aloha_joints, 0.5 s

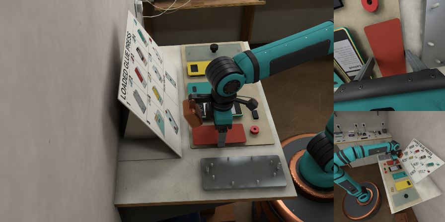R joints -36 -8 106 0 82 16, 475 303 28, 0 0 -100, -34 94 0, 82. Camera 380 974 832, 25 -64 -73, -95 -31 -5
[-0.632, -0.140, 1.851, -0.001, 1.427, 0.283, 0.75]

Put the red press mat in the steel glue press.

[-0.633, -0.139, 1.851, -0.001, 1.427, 0.284, 0.69]
